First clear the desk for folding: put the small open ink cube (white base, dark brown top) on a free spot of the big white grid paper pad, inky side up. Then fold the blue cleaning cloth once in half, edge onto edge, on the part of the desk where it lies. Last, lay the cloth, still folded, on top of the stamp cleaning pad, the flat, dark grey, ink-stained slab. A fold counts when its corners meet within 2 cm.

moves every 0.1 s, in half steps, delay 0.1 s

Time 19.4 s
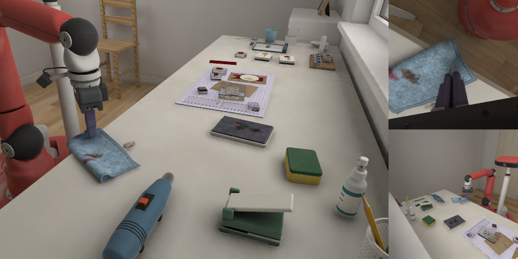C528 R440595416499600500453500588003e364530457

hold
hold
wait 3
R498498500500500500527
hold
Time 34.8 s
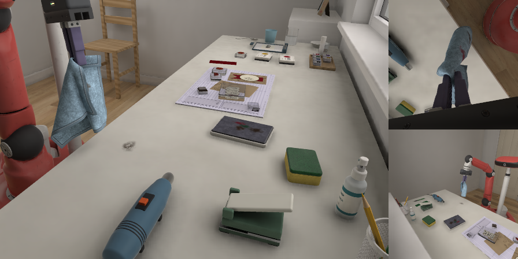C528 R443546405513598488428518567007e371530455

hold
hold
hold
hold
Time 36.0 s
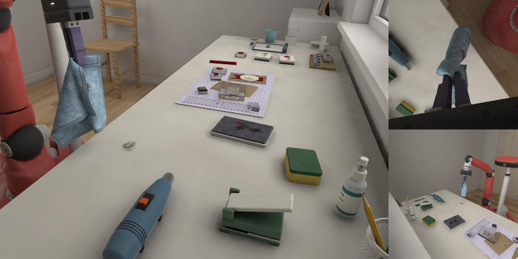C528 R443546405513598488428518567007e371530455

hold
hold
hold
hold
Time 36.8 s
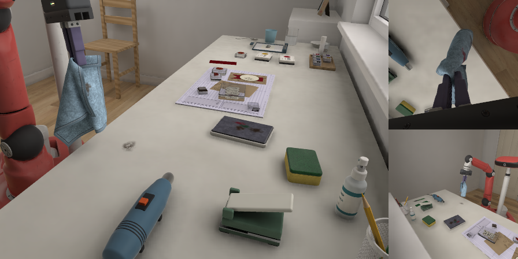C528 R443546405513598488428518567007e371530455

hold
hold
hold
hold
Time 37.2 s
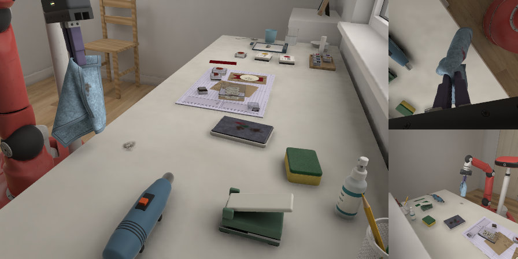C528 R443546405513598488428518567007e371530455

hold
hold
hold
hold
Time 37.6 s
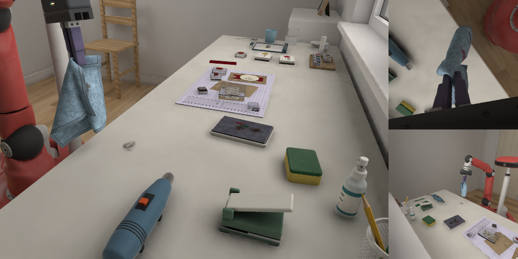C528 R443546405513598488428518567007e371530455

hold
hold
hold
hold
hold
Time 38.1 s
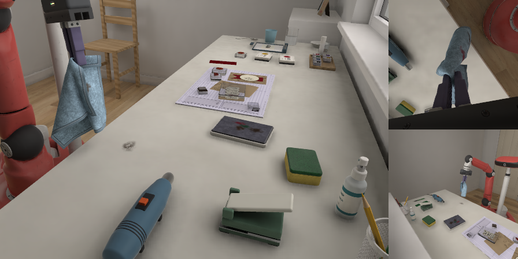C528 R443546405513598488428518567007e371530455

hold
hold
hold
hold
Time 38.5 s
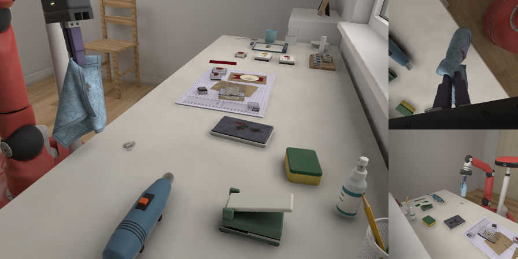C528 R443546405513598488428518567007e371530455

hold
hold
hold
hold
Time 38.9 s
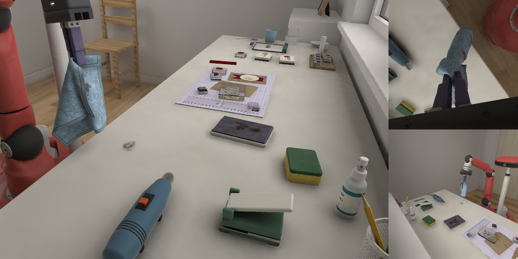C528 R443546405513598488428518567007e371530455

hold
hold
R505498522502512500500
R513496547506524500500
R517496564509532498500
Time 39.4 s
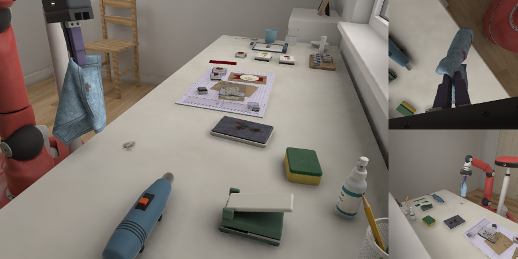C528 R443546407513599488430517570007e371530455

R518496570511536499500
R519496573513538499500
R521498571511538497500
R521498573512538495500
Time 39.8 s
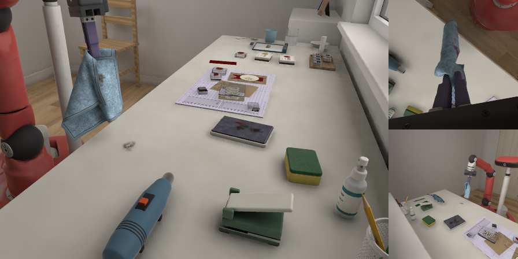C528 R447546421511599492451512586007e371530456

R519496573512536495500
R519496573510536494500
R519498571510536494500
R516498562508532494500
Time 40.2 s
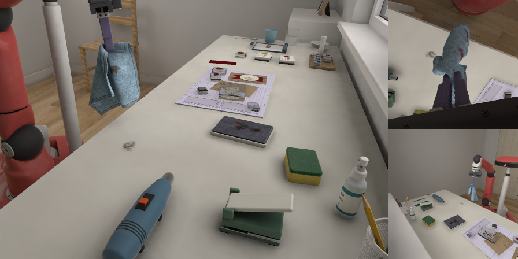C528 R452545437513599497476506597007e370530457

R516500545507526496500
R518512519504514499500
R524528494503504505500
R528538480502500509500
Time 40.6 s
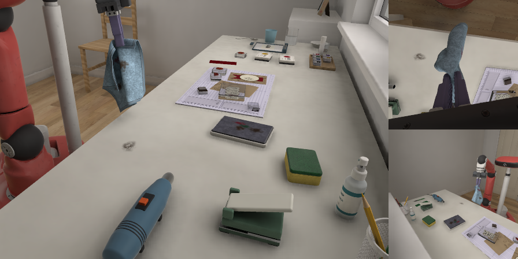C528 R455546447515599498495503600006e371530458

R529540476502500509500
R529540476502500509500
R528538478500500508500
R530540479500500508500
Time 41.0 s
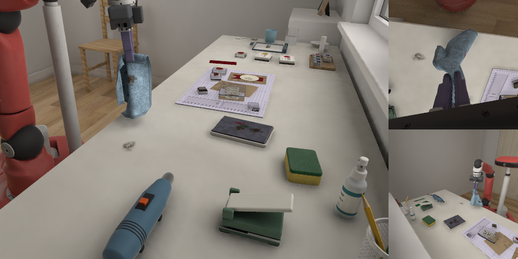C528 R462555443508600500495501600006e378530455

R530540479500500506500
R528538478500500506500
R524534479500500506500
R516522487501500504500
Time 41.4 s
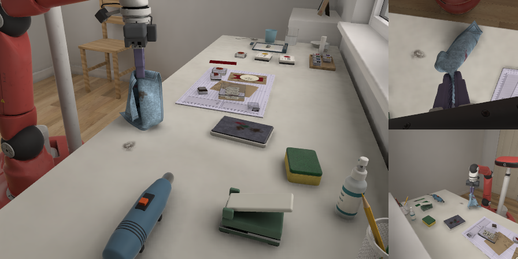C528 R469563438503600500495500600006e385531452

hold
hold
hold
hold
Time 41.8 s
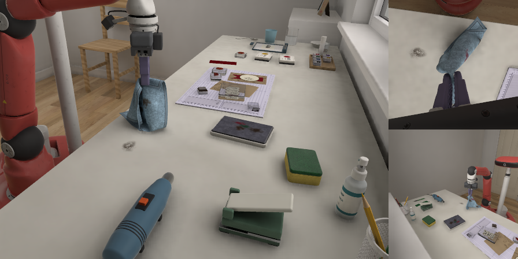C528 R471566436500600500495500600006e388532451

hold
hold
hold
hold
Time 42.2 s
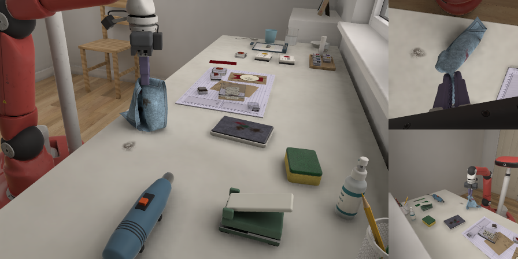C528 R471566437500600500495500600006e388532451

hold
hold
hold
R505506479500492500500
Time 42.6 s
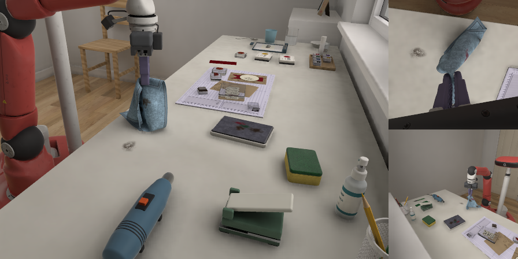C528 R471566437500600500495500600006e388532451

R511516457500484500500
R515522446500482500500
R515522446500482500500
R515524446500480500500
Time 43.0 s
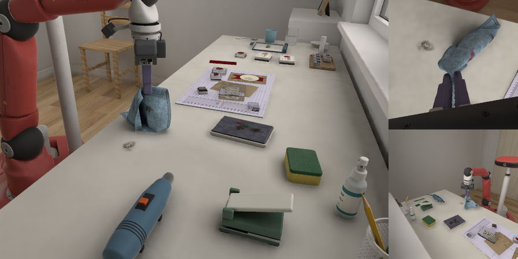C528 R474570428500600500485500599006e391532449

R515528448500480500500e528510486
R516532451500482500500
R518534453498482500500
R516534452498482500500
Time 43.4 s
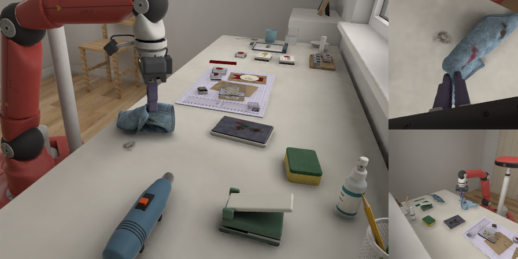C528 R478577417500600501471499596006e396534445

R515536454500482500500
R517536455500482500500
R517538455499482498500
R512536453499482498500
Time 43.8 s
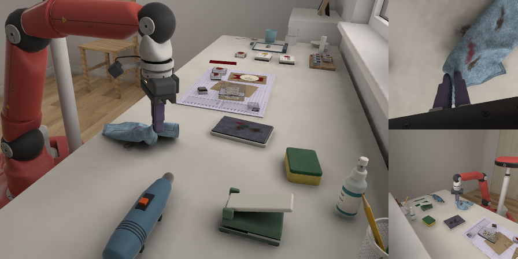C528 R482585407499600500458499591007e402537440

R502532451500482500500
R490528450500484500500
R475522451500486500500
R463512452498488500500
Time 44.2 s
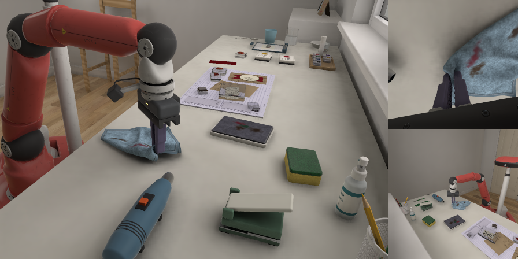C528 R482592396500600500447499585007e405539436

R458506454498490500500
R453504457500492498500
R451504457500492500500
R451504457500492500500
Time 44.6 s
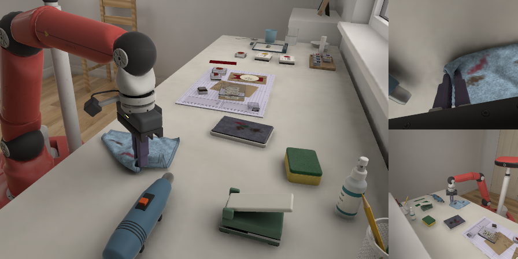C528 R473594386500600501441500581007e401538434

R454504460500492500500
R456502460500492500500
R463502466498494500500
R476502480500496500500
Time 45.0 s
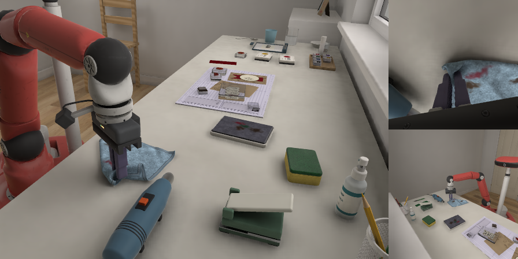C528 R464595377500600500436500577007e397537433

hold
hold
hold
R498498501500500500537
hold
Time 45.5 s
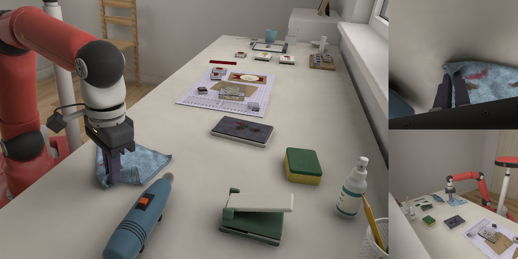C528 R463595376500600501435500576007e396537432

hold
hold
hold
hold
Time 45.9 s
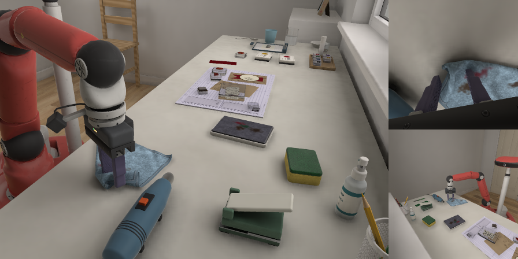C528 R463595376500600501435499576044e396537432

R498494501
R500474502498494500500
R501454504498484500500
R513448514500468500500
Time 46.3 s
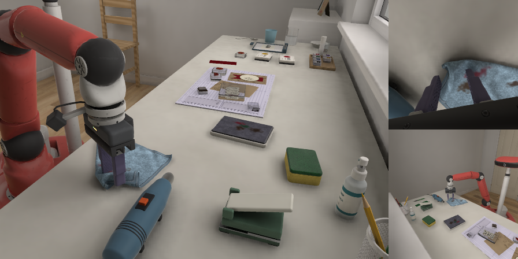C528 R463593376500600500434500575044e396537432

R527454525500454500500
R536474536500446500500
R541490541500444500500
R545500544500444500500
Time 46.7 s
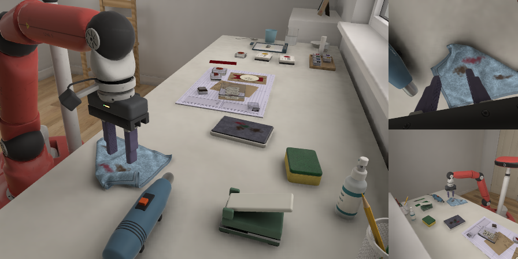C528 R468584381500600500414500552044e398537432

R545500544500442500500
R543500544500442500500
R545500544500444498500
R545502542500444498500
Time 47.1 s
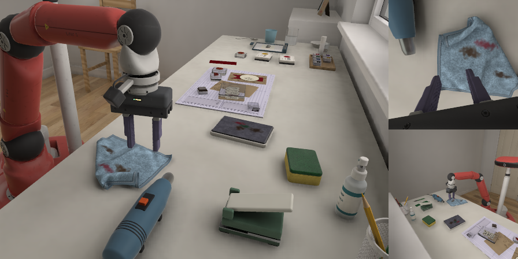C528 R478585390499600500401499512044e402539432

R540502539500448500500
R522500526500468500500
R506498510
hold
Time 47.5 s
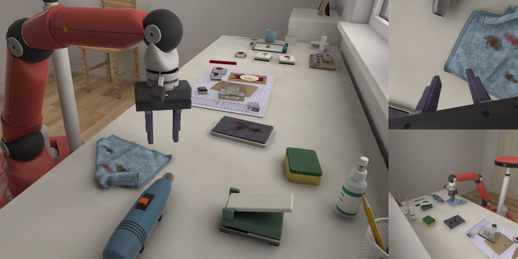C528 R486585398499600500403499477044e406541431

hold
R494516499500500500468
R488532499
R486542499
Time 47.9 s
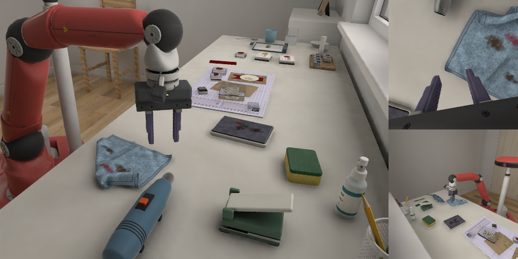C528 R486586398500600500403500477037e406541431

R488540499
R492538500
R495530503
R506518516500496500500
